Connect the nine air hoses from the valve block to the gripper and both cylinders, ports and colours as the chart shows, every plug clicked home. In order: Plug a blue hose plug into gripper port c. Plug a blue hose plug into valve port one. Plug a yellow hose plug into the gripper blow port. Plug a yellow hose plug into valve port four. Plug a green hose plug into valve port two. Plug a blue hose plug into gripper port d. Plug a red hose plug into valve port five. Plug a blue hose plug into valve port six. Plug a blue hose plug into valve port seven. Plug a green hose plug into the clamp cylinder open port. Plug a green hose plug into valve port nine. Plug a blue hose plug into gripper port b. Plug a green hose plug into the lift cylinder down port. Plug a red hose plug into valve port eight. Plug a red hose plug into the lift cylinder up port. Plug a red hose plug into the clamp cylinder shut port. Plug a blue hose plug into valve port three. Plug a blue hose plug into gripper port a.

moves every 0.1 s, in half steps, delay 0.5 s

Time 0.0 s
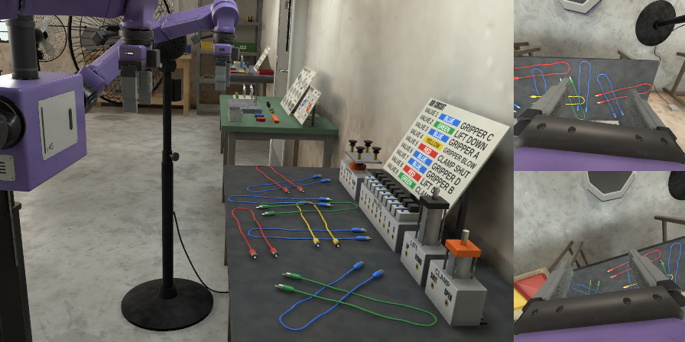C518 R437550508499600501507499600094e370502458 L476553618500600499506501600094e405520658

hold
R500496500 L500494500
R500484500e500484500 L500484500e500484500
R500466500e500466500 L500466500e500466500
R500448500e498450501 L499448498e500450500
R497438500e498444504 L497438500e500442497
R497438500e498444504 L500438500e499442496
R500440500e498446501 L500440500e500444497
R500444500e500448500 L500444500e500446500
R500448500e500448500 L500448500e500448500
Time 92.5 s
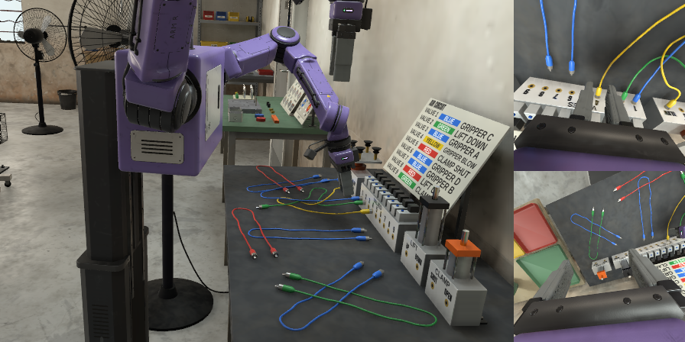C518 R539525475499600501508499600094e472476425 L570615565527596501492502600024e521518628

L514538465
L507534482
L502522493499502498500
hold
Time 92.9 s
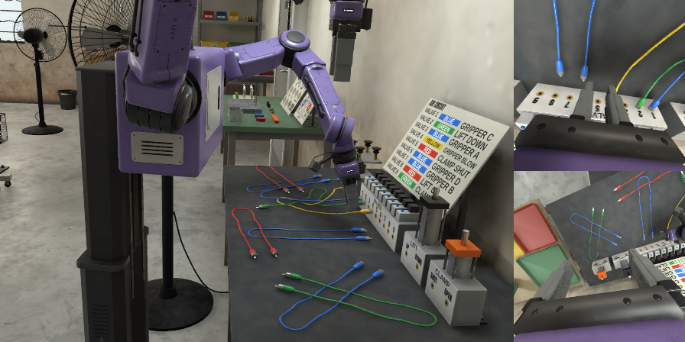C518 R539525474499600501508499600094e471476425 L573621556528596500494501600024e529521619

hold
hold
hold
hold
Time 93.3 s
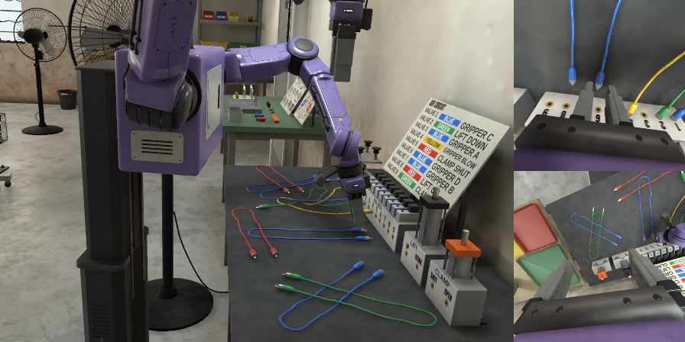C518 R539525474499600501508499600094e472476425 L576628549527596500496501600024e534526611

L500504503
L500508503
L498512504
L498514504
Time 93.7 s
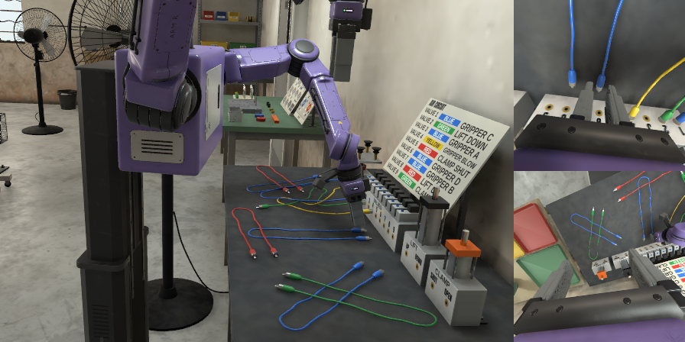C518 R539525475499600501508499600094e472476425 L576629549528596500496502600024e534526611

L500514503
L500512500
L500512500
L500512500
L500512500
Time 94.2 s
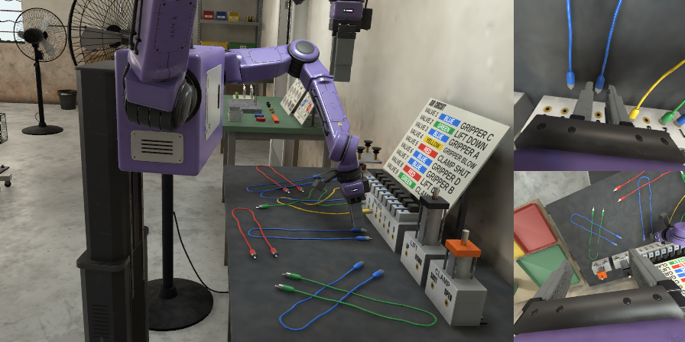C518 R539525474499600501508499600094e472476425 L576631549528596500496502600024e534527611

L500512500
L500510500
L500508500
L500506500
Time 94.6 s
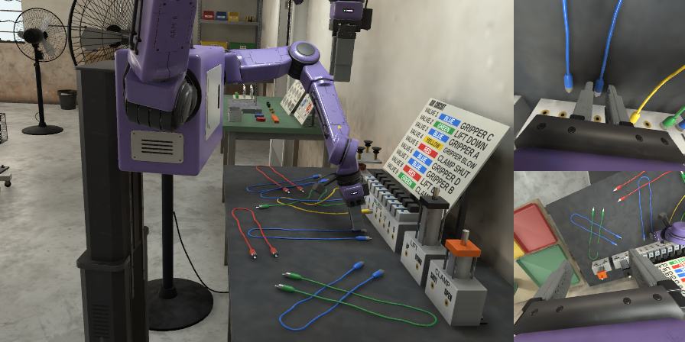C518 R539525474499600501508499600094e472476425 L576633549528596500496502600024e534528610

hold
hold
L500502500
Le498508507
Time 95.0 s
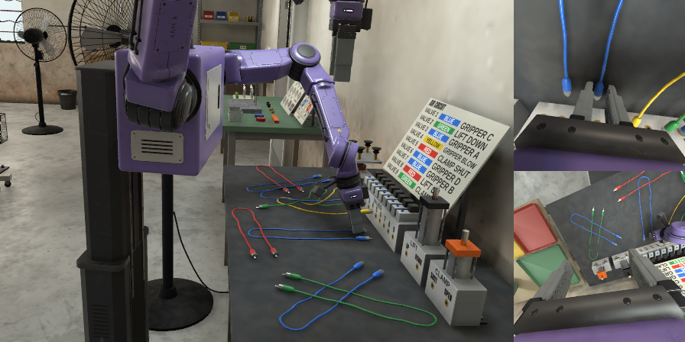C518 R539525474499600501508499600094e472476425 L576635549528596500496502600024e535529610

hold
hold
hold
L500500500500500500477
hold
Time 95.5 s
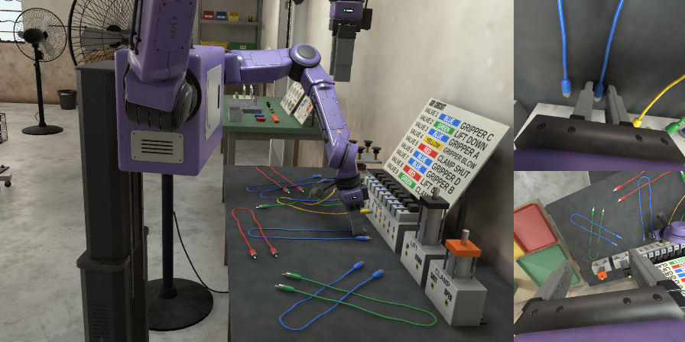C518 R539525474499600501508499600094e472476425 L576636549528596500496502600024e535530609

hold
hold
hold
hold
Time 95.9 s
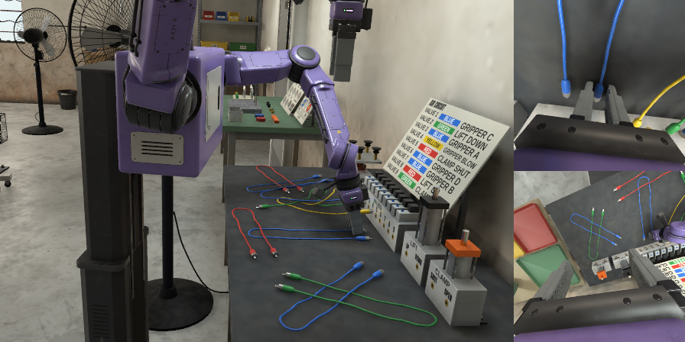C518 R539525475499600501508499600094e472476425 L576636549528596499496502600024e535531610

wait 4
L498488501
L498474501
L497456502
L493442508
L485436516500498500500
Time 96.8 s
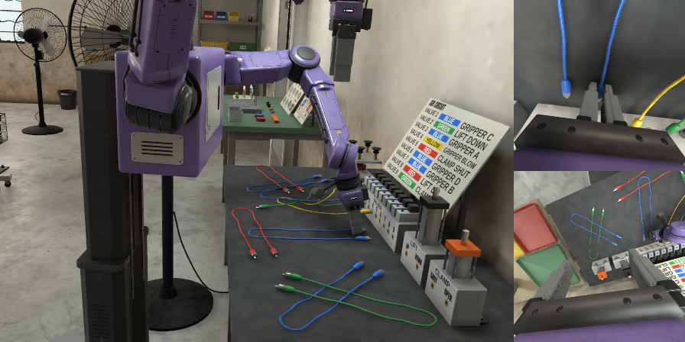C518 R539525474499600501508499600094e472476425 L576636549528596499496502600012e535531610

L476436528501496502500
L467440540501494502500e465466551
L463446548501494502500
L465456556500494500500
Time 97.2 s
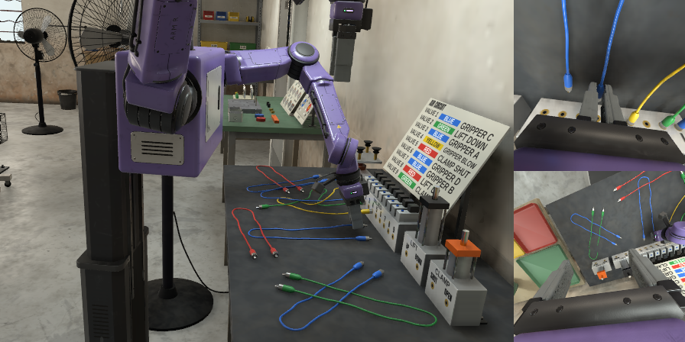C518 R539525474499600501508499600094e472476425 L575631550528596499496502600012e534528611

L471468564
L475480574
L479488578501498502500e441508569
L481494582
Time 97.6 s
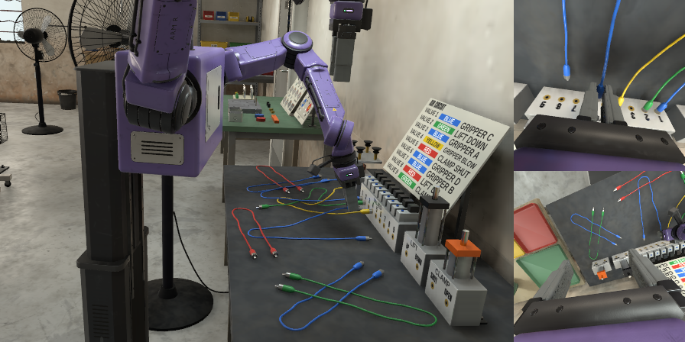C518 R539525474499600501508499600094e472476425 L571620555528596500494502600012e530521617

L482496583
L484496582
L484494582
L484494582e416540558
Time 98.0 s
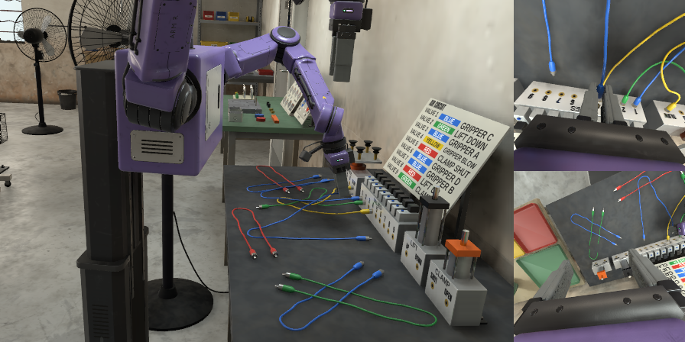C518 R539525474499600501508499600094e472476425 L566615566528596500492502600012e521518629

L487496582
L489498583
L492500583
L495504584
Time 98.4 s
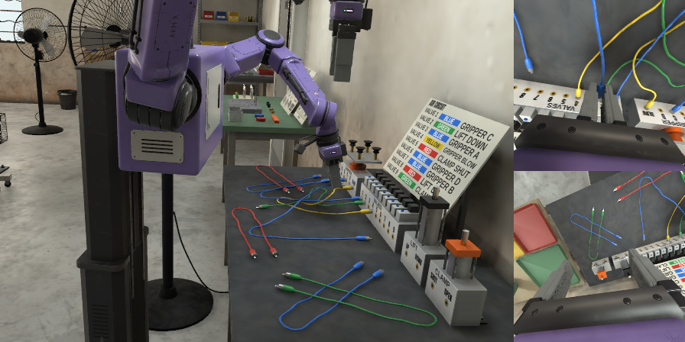C518 R539525475499600501508499600094e472476425 L564614580528596501492502600012e509521640

L496506585
L499506586
L501506584
L501506584
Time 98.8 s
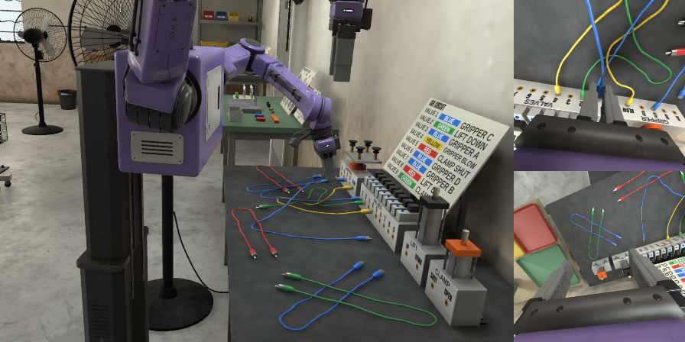C518 R539525475499600501508499600094e472476425 L562613592528596500492502600012e494529650

L504508582
L511516574
L519526563
L533538548
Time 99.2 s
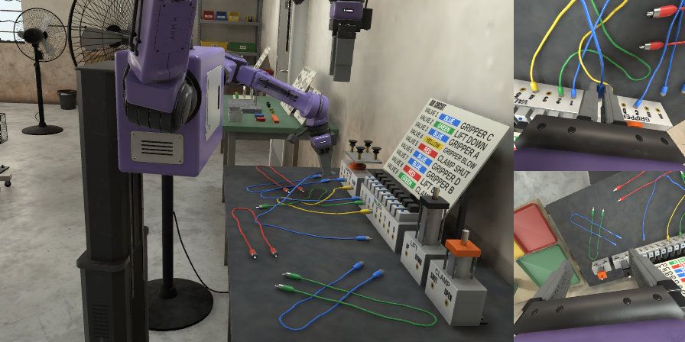C518 R539525474499600501508499600094e472476425 L561614609528596500492502600012e480541655

L545546537
L552550529
L551548525
L542538516
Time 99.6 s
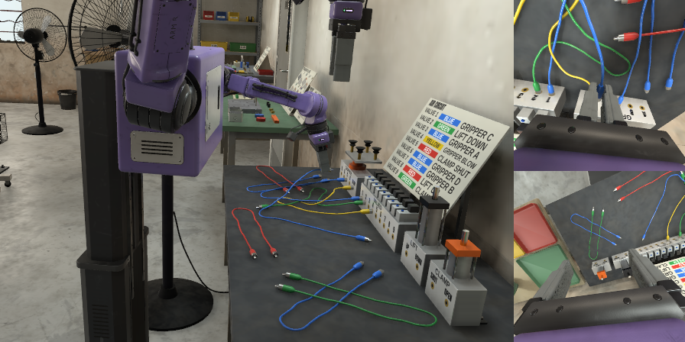C518 R539525475499600501508499600094e472476425 L562616622528596501492502600012e471549655

L530528507
L518516501
hold
hold
